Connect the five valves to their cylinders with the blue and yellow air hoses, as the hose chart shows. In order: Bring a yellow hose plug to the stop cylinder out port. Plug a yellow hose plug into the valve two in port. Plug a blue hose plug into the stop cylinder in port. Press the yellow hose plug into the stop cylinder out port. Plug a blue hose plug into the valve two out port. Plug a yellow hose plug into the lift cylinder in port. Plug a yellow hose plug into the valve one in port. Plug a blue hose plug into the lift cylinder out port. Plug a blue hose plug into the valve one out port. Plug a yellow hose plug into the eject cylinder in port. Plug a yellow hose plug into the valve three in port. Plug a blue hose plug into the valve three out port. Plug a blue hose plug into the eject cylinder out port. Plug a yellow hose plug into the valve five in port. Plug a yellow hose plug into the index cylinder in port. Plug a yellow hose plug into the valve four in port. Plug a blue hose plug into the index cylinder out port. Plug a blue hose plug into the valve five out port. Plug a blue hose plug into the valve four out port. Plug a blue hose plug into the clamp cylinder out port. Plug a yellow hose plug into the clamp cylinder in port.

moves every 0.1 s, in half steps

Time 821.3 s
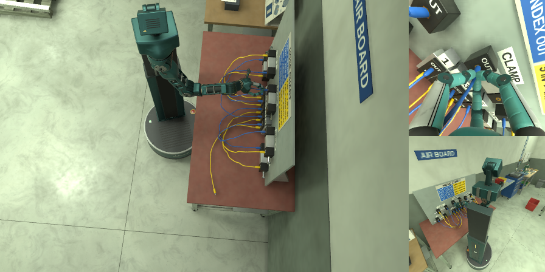C572 R605967474594533494511453412002t500489651i505503650m491505651e488952465

hold
hold
R512498496t500503499i498499499m504498498
R504498495t500499500i503502501m501500500
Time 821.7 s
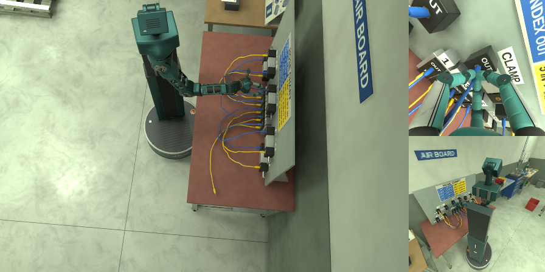C572 R605967474594533494511453412003t500488651i505503650m491505651e488952465

R496498499t500496501i507504502m496502501
R487492499t500496501i509505502m495503501
R480472501500500504500t500496501m495503502
R473454502500500511500m497501501
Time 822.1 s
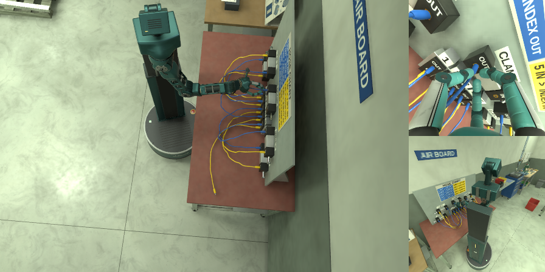C572 R602964474593535494511454412016t500484652i513508652m486508652e486953465

R465454501499502513500t500499500
R455470495500504511500
R438482482502508507500t500501500
R423488466500514504500
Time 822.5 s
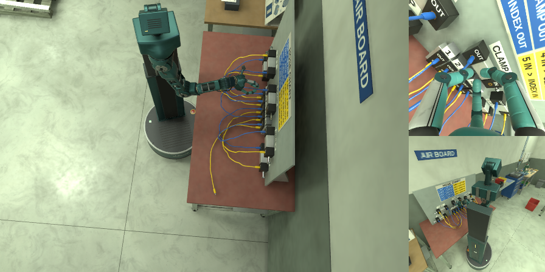C572 R591958471590542490511455412017t500483652i514508652m486508653e482954465

R411490452501518503500
R409492441499520502500
R417496437499520502500
R432502437501520503500
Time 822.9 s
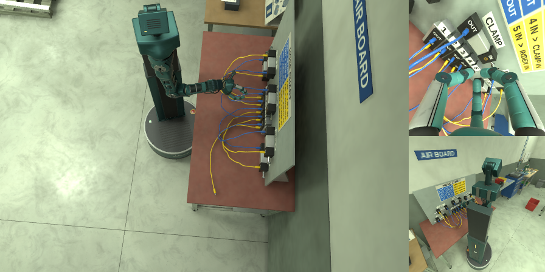C572 R572956459587543478500455411016t500484653i514508652m486508653e467957465

R442506434501522503500
R447506432501524503500
R449506428501524503500
R450506425500526504500
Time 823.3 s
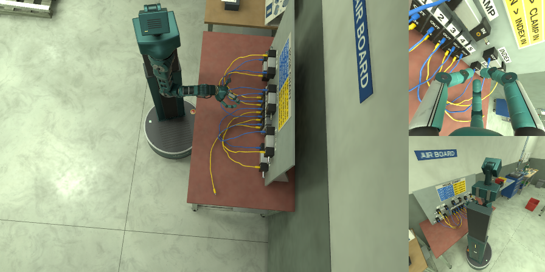C572 R561958444582545464486456411016t500484653i514508652m486508653e458957467

R452508419500526504500
R456508414501526503500
R459510413501526503500
R461510414500526504500
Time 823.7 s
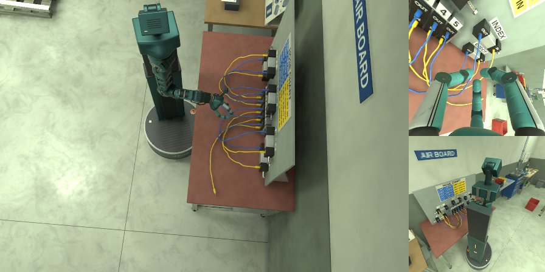C572 R552960425573548451471456415016t500484653i514508652m486508653e455957468

R466512416500526504500
R471510416501526503500
R471512416503524503500
R471512416503522503500
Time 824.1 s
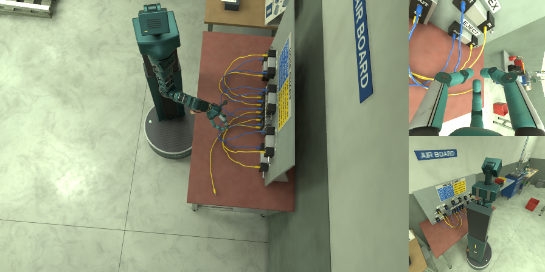C572 R545962407562550440458457420016t500484653i514508652m486508653e458957467

R470514417503522503500
R470516417504524501500
R468518417504524501500
R467518414503522503500
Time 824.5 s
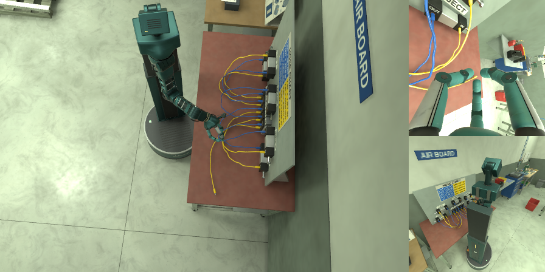C572 R539965391552552433447458426016t500484653i514508652m486508653e462957462

R469520415503522503500
R472522414503522503500
R478522414503522503500
R482522414503522503500
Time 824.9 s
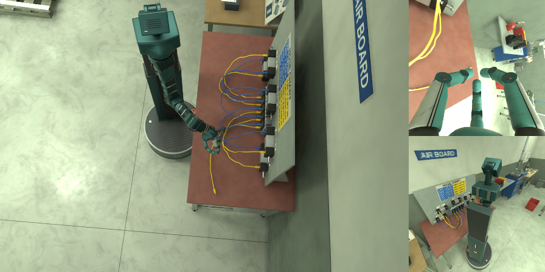C572 R533970372540555427437459434016t500484653i514508652m486508653e466956454

R483522412504522501500
R482522414504520501500
R486520421504518501500
R490518432504516501500
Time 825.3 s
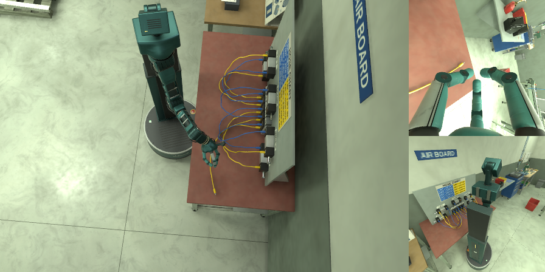C572 R529975352527558423428460444016t500484653i514508652m486508653e470953444

R493512452504512501500
R495506470
R498502488500502500500
hold
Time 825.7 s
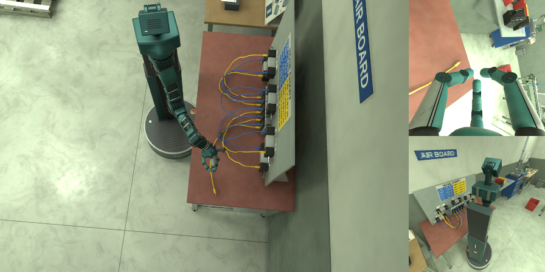C572 R528977346524559423426460446016t500484653i514508652m486508653e472951439

hold
R500500500
hold
R500508500e501508498
R500522500e502522501
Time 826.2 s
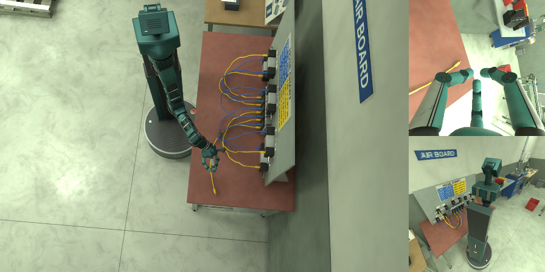C572 R528977347524559423426460446016t500484653i514508652m486508653e472952439

R500536500e502536501
R500548500e500542500
R500554500e499544502
R500550500e499544502
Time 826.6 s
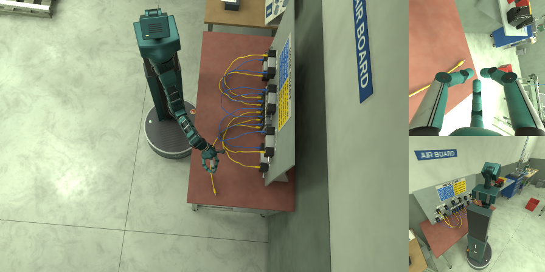C572 R528987347524559423426460446016t500484653i514508652m486508653e472960439

R500544500e500542500
R500538500e503540499
R500540500e502540501
R500538500e503540499
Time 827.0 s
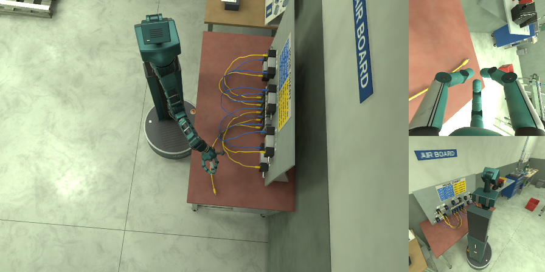C572 R528996347524559423426460446016t500484653i514508652m486508653e472969439

R500540500e500540500
R500540500e500540500
R500538500e503540499
R500526500e503540497
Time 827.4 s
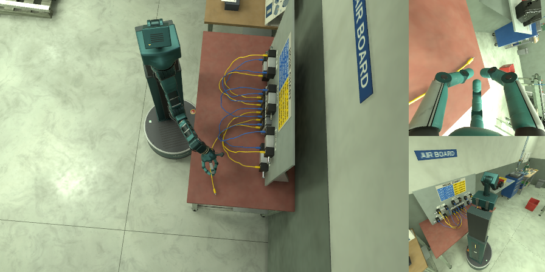C572 R528999347524559423426460446016t500484653i514508652m486508653e472978439

R500512500
hold
hold
hold
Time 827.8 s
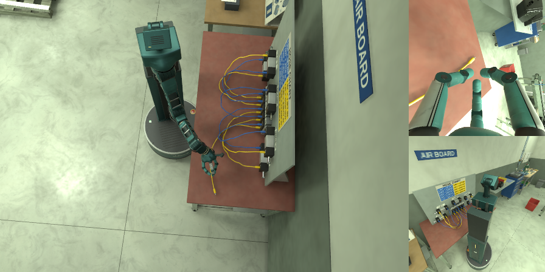C572 R528999347524559423426460446016t500484653i514508652m486508653e472980439

hold
R501506498
R501510492502502501500
R503518486
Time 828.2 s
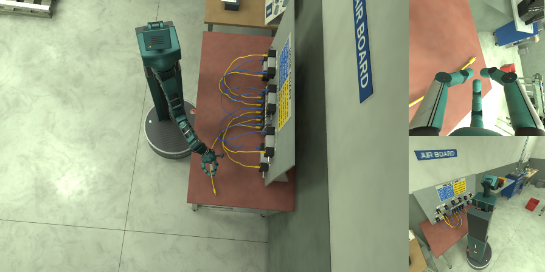C572 R529999346523559423426460446016t500484653i514508652m486508653e472980438

R504526480502504501500
R505536476502504501500
R505540472504504501500
R505540472504504501500
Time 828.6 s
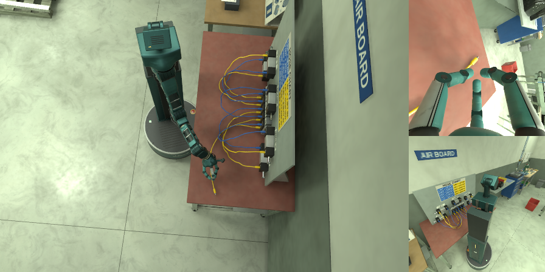C572 R530999341521561424425460448016t500484653i514508652m486508653e474978435

R507536472502504501500
R505536476502504501500
R504530478502504501500
R501520486502502501500
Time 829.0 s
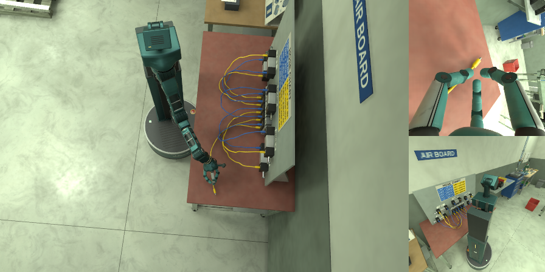C572 R531999335518563424423461450016t500484653i514508652m486508653e477976430

R499512491
R499506497502500501500
hold
R500500500
hold
Ri499500500m501500500
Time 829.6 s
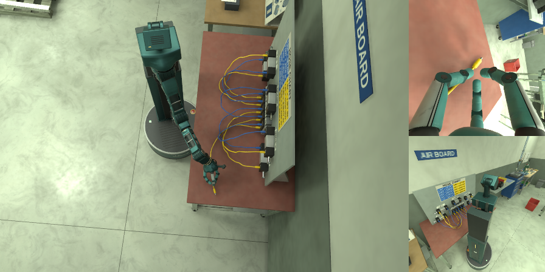C572 R531999335518563425423461449016t500484653i514508652m486508653e477975428

R501502496
R501504492
R503508486
R505512483501498498500
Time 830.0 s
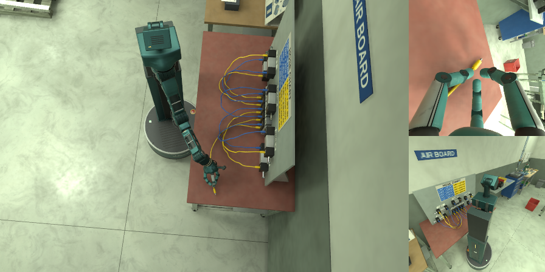C572 R531999332518563425423461449015t500484653i514508652m486508653e478974427

R506514479
R504516480
R503516486
R502516490
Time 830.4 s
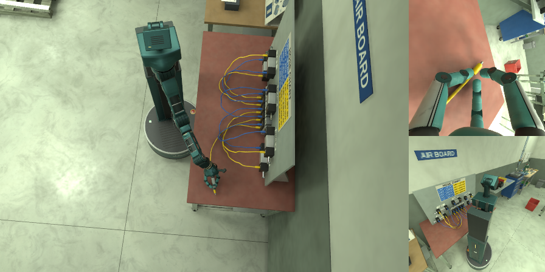C572 R532999329519563425423462449015t500484653i514508652m486508653e480970422

R503512493
R501512496
R501508498
R500504500
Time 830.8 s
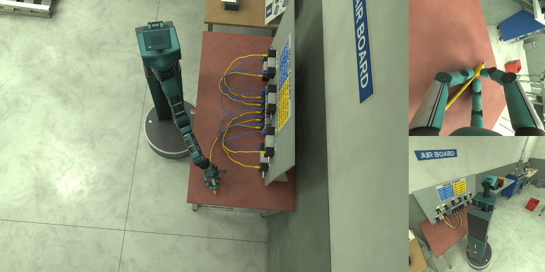C572 R532999328519563425423462449015t500484652i514508652m486508653e480969420

R500502500
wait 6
R500502500
hold
hold
Rt500504500i496498500m505497500
R498504499
Rt500504500i496498500
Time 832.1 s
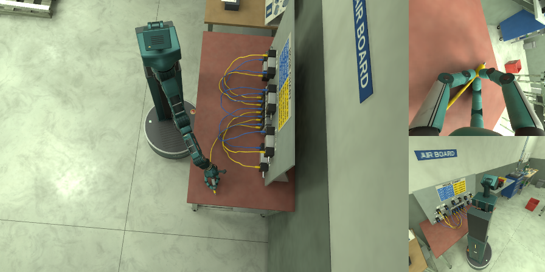C572 R532999328519563425423462448008t500488652i511506652m490506653e481969420

Rt500504501i496498500m505497500
R500502500t500504500i496498500m505497499
Rt500505500i496498500m506496499
R502504501t500501499i496497500m507496498
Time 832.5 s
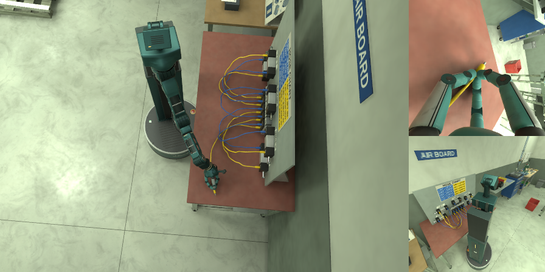C572 R532999328519563425423462448004t500490654i507504653m490506654e480969420

Ri495497500m503498498
Rt500508496i494496496m510494494
Rt500510496i492495495m511494494
hold
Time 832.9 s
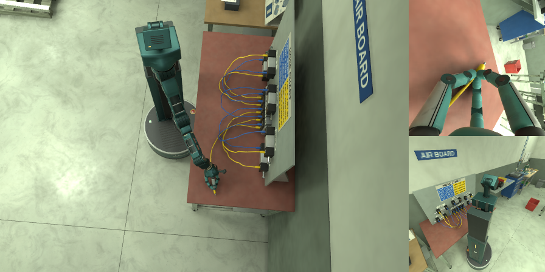C572 R532999328519563425423461449002t500490653i507504653m491505654e481969420

Rm511494494
hold
hold
hold
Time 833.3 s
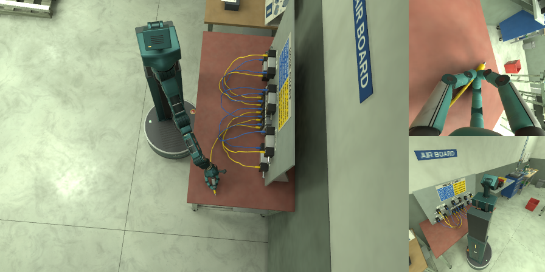C572 R533999328519563425423461449002t500491653i507504653m491505654e481969420

R499500502
R499498504
R497496507
R498494510
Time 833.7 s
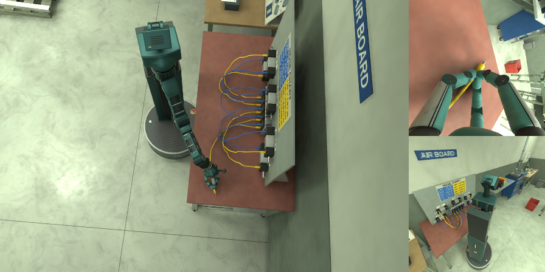C572 R532999329519563425423462448001t500491653i505503652m491505654e480970421

R498490510
R500486506
R499490502
hold
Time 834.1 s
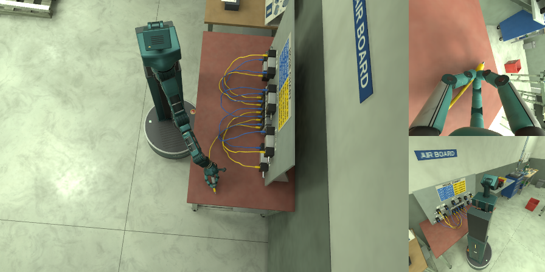C572 R532999330519563425423462448000t500491653i505503652m491505654e479971423

hold
hold
R500496500
R500486500e499488502
R500470500e499472502
